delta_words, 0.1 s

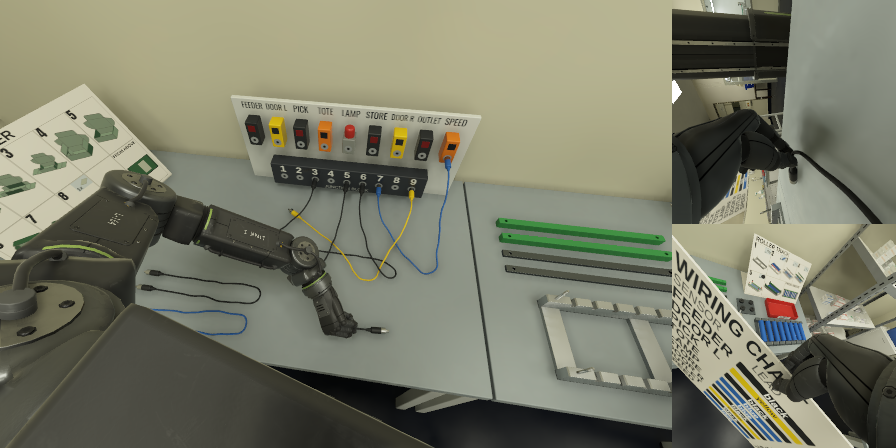R 759 260 -138, -16 98 -10, 80 19 56, 0, tips 12 34 104, 17 44 105, 3 43 104, -11 40 102, -23 41 92. L 35 661 193, 74 67 -6, 6 3 100, 0, tips 13 -33 106, 15 -45 106, 5 -38 56, -9 -35 50, -18 -34 45. Base. Head 23 54. Camera 1533, 0 81 58, 100 0 0

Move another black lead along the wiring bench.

R up 1 tipaway 0t502530484i499480489m501495497r501496498l500500500 L left 2 down 8 tipaway 0t500487496i501511496m500500500r500500500l500500500 B500500500
